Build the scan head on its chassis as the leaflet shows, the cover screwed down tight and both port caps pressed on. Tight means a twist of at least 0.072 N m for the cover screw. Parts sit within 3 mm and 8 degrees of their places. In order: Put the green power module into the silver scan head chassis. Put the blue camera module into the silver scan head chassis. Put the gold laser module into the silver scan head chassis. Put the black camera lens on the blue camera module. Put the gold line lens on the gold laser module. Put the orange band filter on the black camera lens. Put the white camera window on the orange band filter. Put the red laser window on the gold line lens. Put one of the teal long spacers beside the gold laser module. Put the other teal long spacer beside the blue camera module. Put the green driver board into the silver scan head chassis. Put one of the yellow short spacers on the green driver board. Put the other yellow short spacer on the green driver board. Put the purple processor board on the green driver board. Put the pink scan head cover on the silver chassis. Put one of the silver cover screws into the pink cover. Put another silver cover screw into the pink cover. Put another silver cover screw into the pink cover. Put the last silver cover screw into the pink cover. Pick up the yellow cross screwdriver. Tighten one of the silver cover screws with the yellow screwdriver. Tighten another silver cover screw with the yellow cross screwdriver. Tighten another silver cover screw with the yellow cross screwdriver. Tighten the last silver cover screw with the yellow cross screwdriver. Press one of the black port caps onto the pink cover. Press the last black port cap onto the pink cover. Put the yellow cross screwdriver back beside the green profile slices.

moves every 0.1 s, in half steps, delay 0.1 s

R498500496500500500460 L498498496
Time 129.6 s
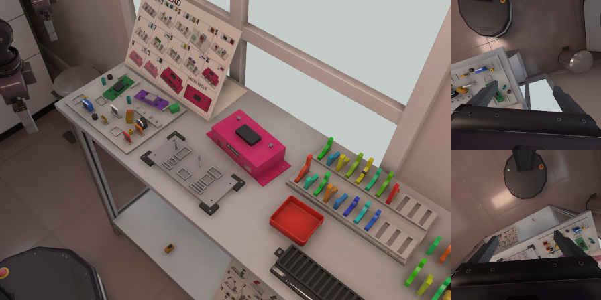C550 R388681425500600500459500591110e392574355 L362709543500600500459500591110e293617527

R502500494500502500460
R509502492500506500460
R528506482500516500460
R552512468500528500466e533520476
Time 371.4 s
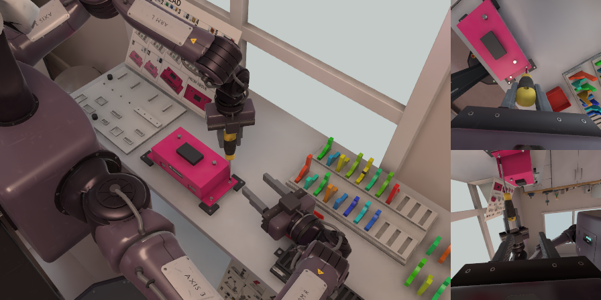C550 R514701391438506578422496438050e504652284 L501714429500600500596500527031e434624456

L497498499500386500500e504498491
L499500498500386500500e506506494
L499498498500388500500e504504495
L497500499500396500500e503504496
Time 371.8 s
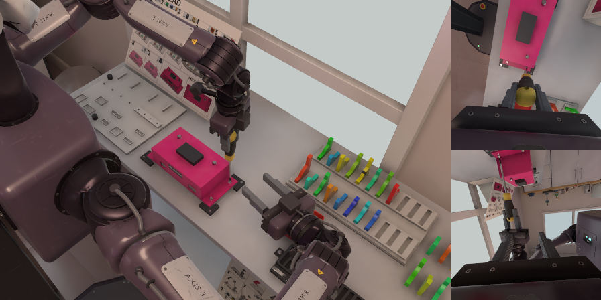C550 R514701391438506578422496438050e504652284 L502714429500600500542500591031e434624456

L498498501500434500500
hold
hold
L495500498
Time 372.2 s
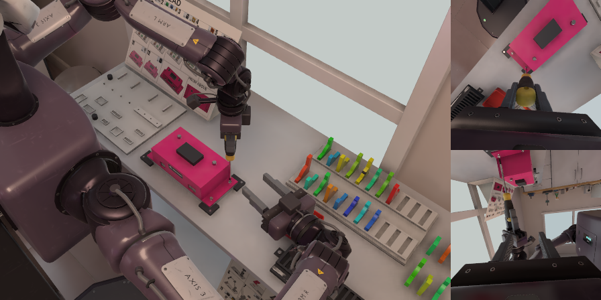C550 R514701391438506578422495438050e504652284 L502714429500600500504500600031e434625456

L495500498499500498500
L495504498
L496510500500506500500e505502493
L496508500500546500500e504490486
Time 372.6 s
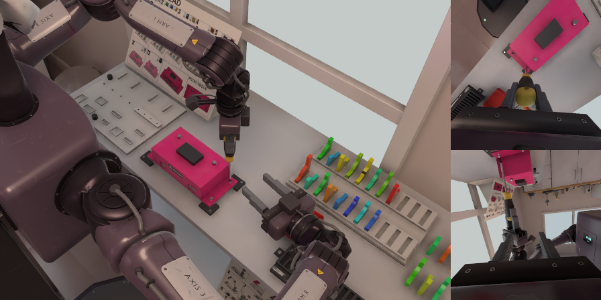C550 R514701391438506578422496438050e504652284 L502715429500600500504500600031e434625456

L494504497500590500500e500476482
L492502498500610500500
L492502498500616500500
L493502499500616500500
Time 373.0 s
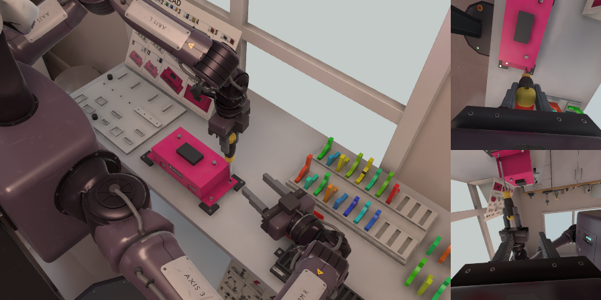C550 R514701391438506578422496438050e504652284 L501716429501600500565499576031e433620454

L494502501498614501500e500470470
L496502500498614501500
L494502501500614500500e503488480
L496502500502614499500e505502493
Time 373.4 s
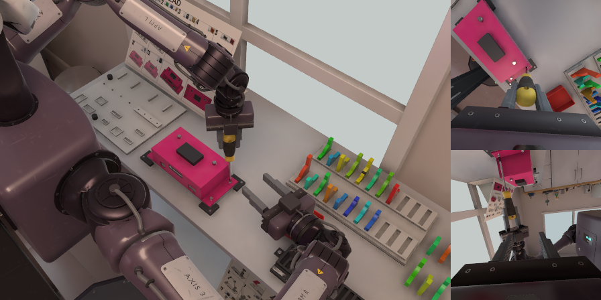C550 R514701391438506578422496438050e504652284 L501716429501600499600499500031e432613449

L496502502500614500500e504508500
L496502502500614500500e505510502
L496502502500614500500e505508502
L498502501500614500500e506508499
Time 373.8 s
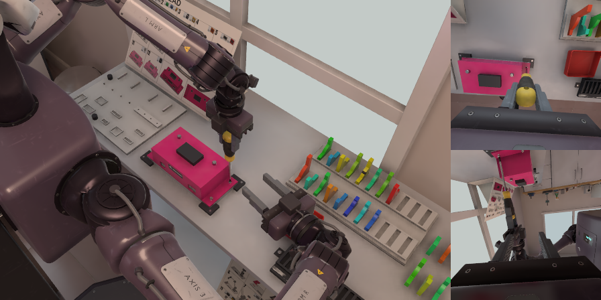C550 R514701391438506578422495438050e504652284 L501716430500600500564500423031e432613449

L498502501500614500500e505506497
L500502500500614500500e505506497
L500502500500614500500e507508496
L499502498498614501500e506506494
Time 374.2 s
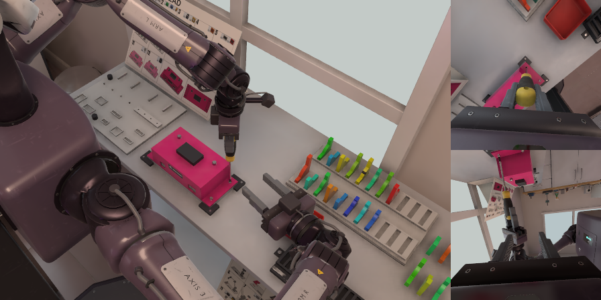C550 R514701391438506578422496438050e504652284 L502716430500600500484500401031e433613449

L499502498497614499500e504504495
L498502496499614498500e506508499
L497502495499616498500e507510501
L498502496498614501500e506508499
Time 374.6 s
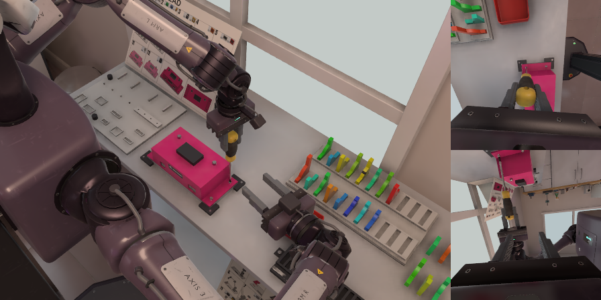C550 R514701391438506578422496438050e504652284 L502716430500600501414501449031e433613448

L498500496498606501500e506510499
L495494496498562501500
L495486498497506499500
L493486499497448499500
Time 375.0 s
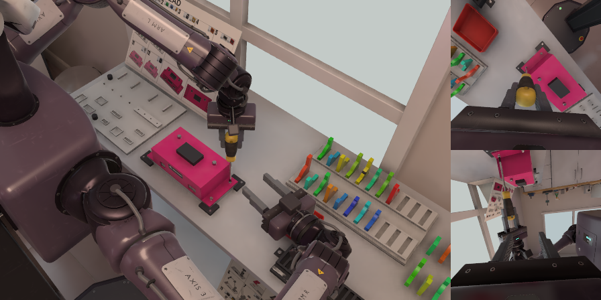C550 R515701391438506578422495438050e504652284 L502715429500600500400500505031e433614448

L494494501500406500500
L496498502500390500500
L496498502500388500500
L495498503500388500500
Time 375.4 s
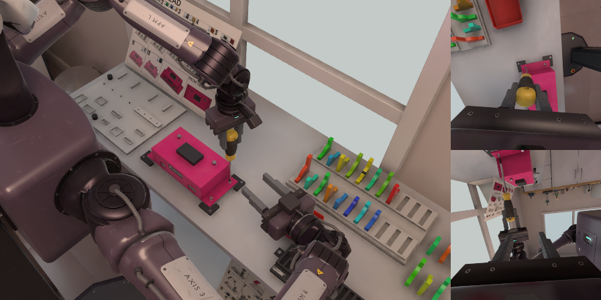C550 R514701391438506578422496438050e504652284 L502714430501600500420500440031e433618452

L494500501500388500500
L493500499500388500500e506524508
L493498499498388501500e504510500
L495498498498388501500e503498494
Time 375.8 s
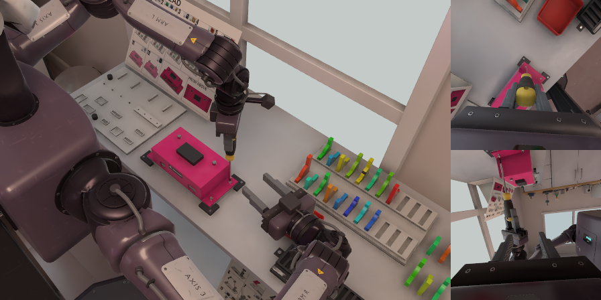C550 R514701391438506578422496438050e504652284 L501714430500600500493500400031e433624457

L495498498500388500500e504502495
L495498498500388500500e504504498
L495500498500386500500e505500493
L496500497500386500500e507502492
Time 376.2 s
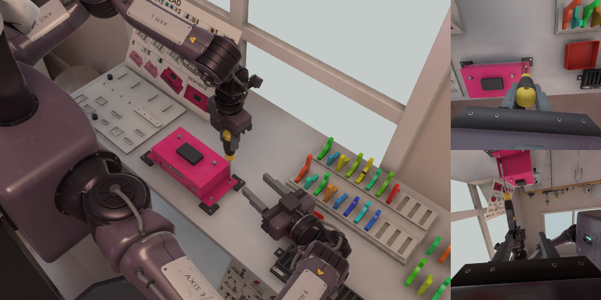C550 R514701391438506578422496438050e504652284 L501714430501600499571499429031e433624457

L496498497500388500500e506504494
L496498497498388501500e505502493
L496498497498388501500e506506494
L497498499500388500500e506506494
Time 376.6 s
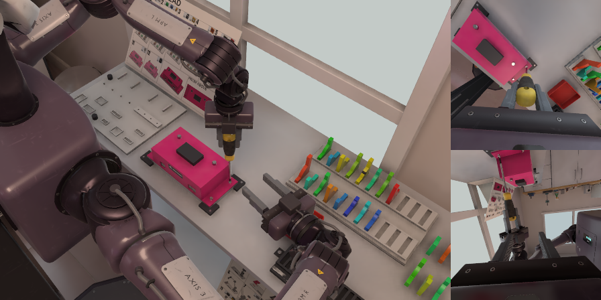C550 R514701391438506578422495438050e504652284 L501714429500600499600500507031e433624457

L497498499500388500500e505500493
L499500498500388500500e505502493
L499498498500388500500e506506494
L497498499498386501500e505502493
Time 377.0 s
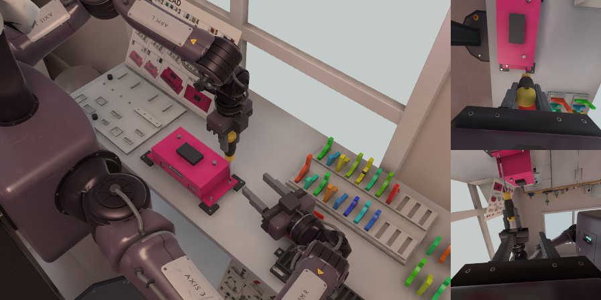C550 R514701391438506578422496438050e504652284 L502714429500600500560500580031e434624456

L497498499498394501500e505500493
L498498501500436500500
L496498500500478500500
L496500500500496500500
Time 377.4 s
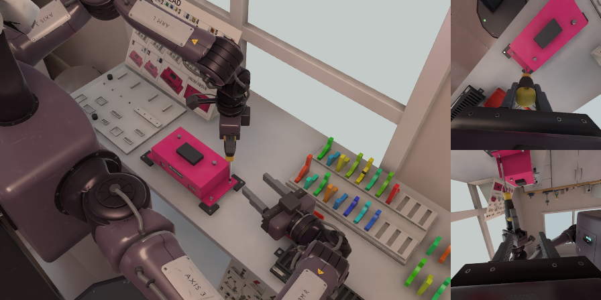C550 R514701391438506578422496438050e504652284 L502714429500600500504500600031e434624456

hold
hold
L497498499
L500498500500498500500
hold
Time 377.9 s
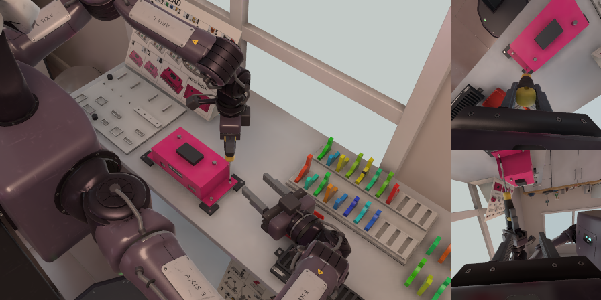C550 R514701391438506578422496438050e504652284 L502714429500600500503500600031e434625456

hold
hold
L496504500502500499500
L495508498502508499500
L493506499500548500500
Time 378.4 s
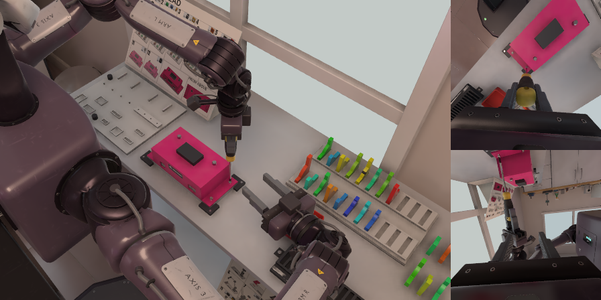C550 R514701391438506578422496438050e504652284 L502715429500600500502500600031e435625456

L493502499500590500500e498474483
L493500499500610500500
L493500499502614499500
L493502499500614500500
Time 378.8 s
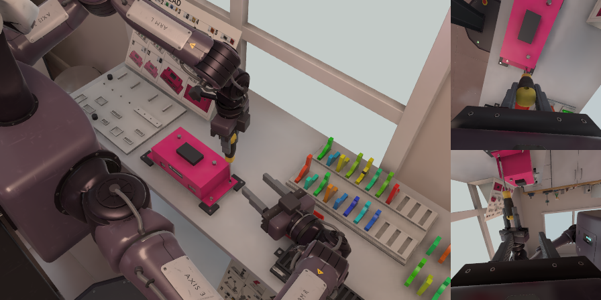C550 R514701391438506578422496438050e504652284 L502716429501600500556500583031e434620454

L494502501501614502500e498470471
L495502503501614502500
L495502503500614500500e501488486
L495502503502614499500e504502495
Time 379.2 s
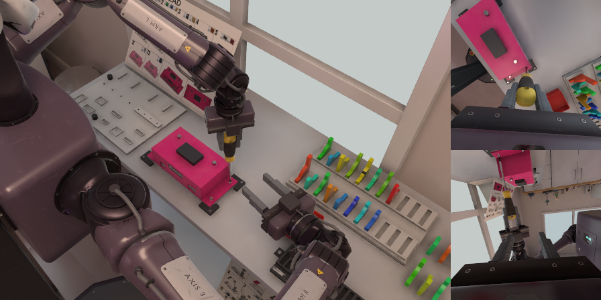C550 R514701391438506578422496438050e504652284 L501716429500600500599500511031e433614449

L496502502500614500500e505506497
L497502504501612502500e505506497
L497502504500612500500e505506497
L499502503500614500500e505508497
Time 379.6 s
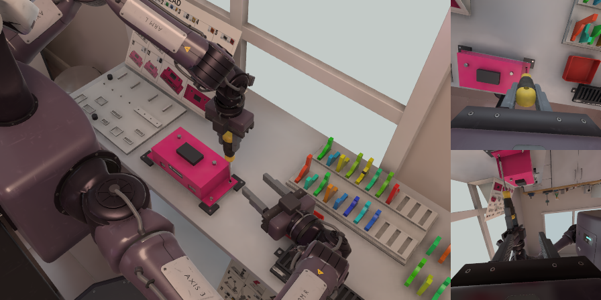C550 R514701391438506578422496438050e505652284 L501716430500600500573500432031e432613449

L498502501502614499500e507508496
L500502500502614499500e507506496
L500502500500614500500e506506494
L500502500500612500500e506506494
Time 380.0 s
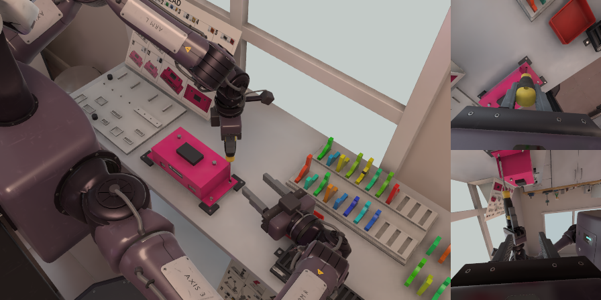C550 R514701391438506578422496438050e504652284 L501716430500600501495501400031e433613449

L500502500500614500500e506510499
L499502498500614500500e506510499
L499502498500614500500e505508497
L498502496500614500500e505506497
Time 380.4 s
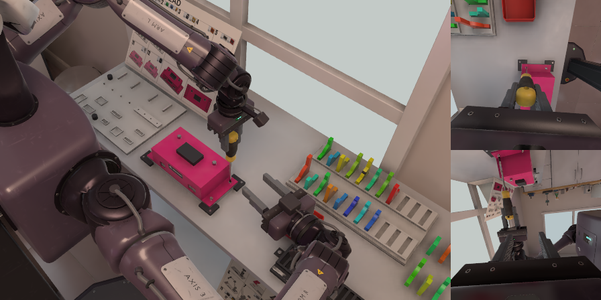C550 R514701391438506578422496438050e504652284 L502716430500600500421500439031e433614448

L498500496500604500500e506508499
L496492497500560500500
L496486500500504500500
L495486503499448498500
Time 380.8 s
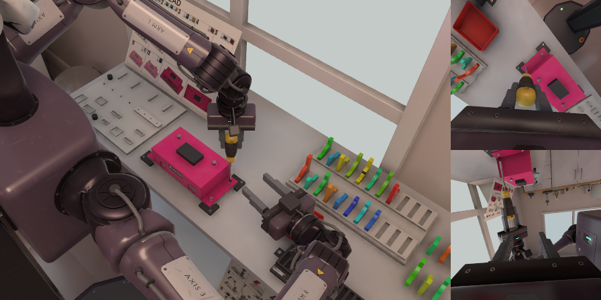C550 R515701391438506578422495438050e504652284 L502716430500600501400500504031e433614448

L495494503499406498500
L495498503497390499500
L496498500500388500500
L496498500500388500500
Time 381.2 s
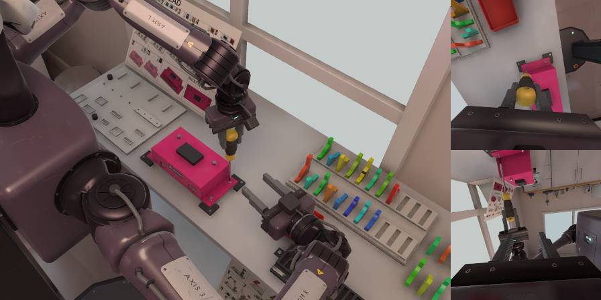C550 R514701391438506578422496438050e504652284 L502714430501600500415501448031e433618453

L495498498500388500500
L493500499500388500500e504518507
L493500499500388500500e503508501
L493498499500388500500e503502496
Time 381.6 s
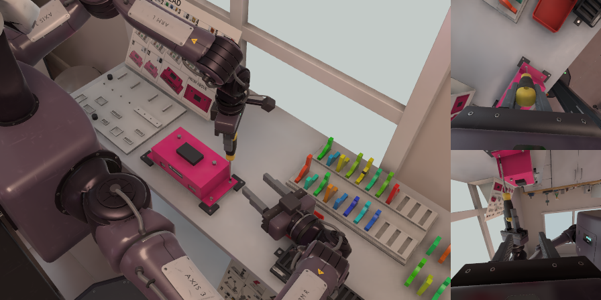C550 R515701391438506578422495438050e504652284 L502714430500600500483500401031e434624456

L495498498499388498500e504504498
L495498498499388498500e504504498
L495498498500388500500e505500493
L496500497500388500500e506500490
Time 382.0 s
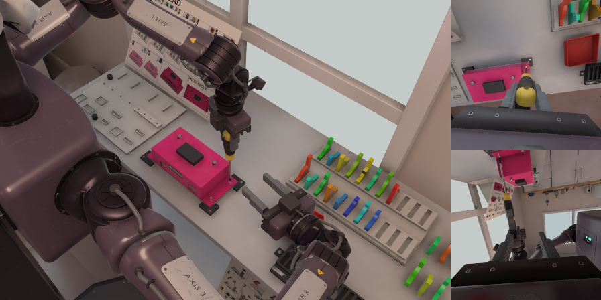C550 R514701391438506578422496438050e504652284 L501714430501600500564500423031e433624457

L498500496500388500500e505504493
L496498497500386500500e505502493
L496498497500386500500e505500493
L497498499499388498500e506504494
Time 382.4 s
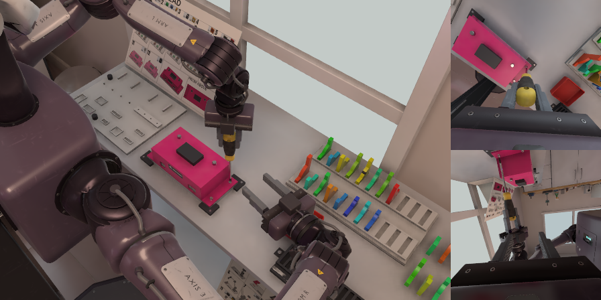C550 R515701391438506578422496438050e504652284 L501714429500600500600500497031e434624456

L497498499499388498500e506504494
L497498499500386500500e505502493
L499500498500386500500e509506491
L500500500499388498500e506506494
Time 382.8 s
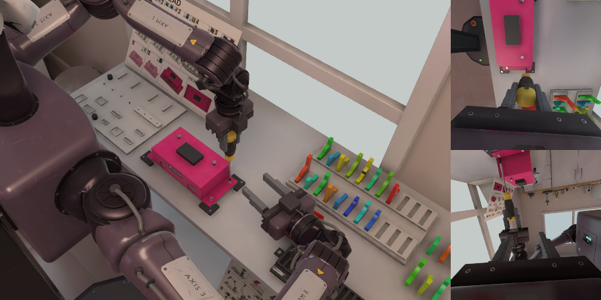C550 R514701391438506578422496438050e504652284 L501714429500600501567499574031e434624456

L500498500499396498500e504504495
L498498501500436500500
L496498500500478500500
hold
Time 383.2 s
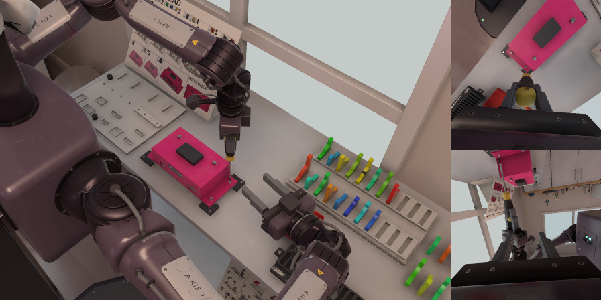C550 R514701391438506578422495438050e504652284 L502714429500600501503499600031e435625456

hold
L496498497498498501500
hold
hold
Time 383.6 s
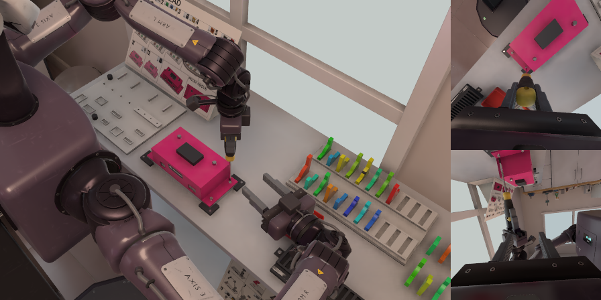C550 R514701391438506578422496438050e504652284 L502714429500600500501500600031e435625456

hold
L496506500
L496510502499508498500
L494506501499548498500e499488494
